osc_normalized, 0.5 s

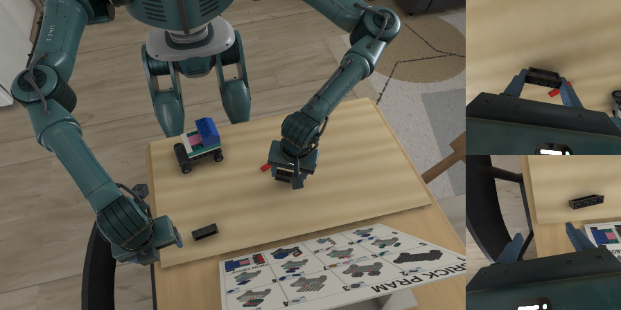R 620 -145 106, 0 0 -100, -16 99 0, 85. L 476 196 53, 0 0 -100, -45 -89 0, 63. Base. Camera 793 21 752, -50 5 -86, 18 98 -4

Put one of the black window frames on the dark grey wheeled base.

[0.000, 0.000, 0.000, 0.000, 0.000, 0.000, -0.55, -0.195, -0.432, 0.435, -0.001, -0.006, -0.320, 0.07, 0.000, 0.000, 0.000]
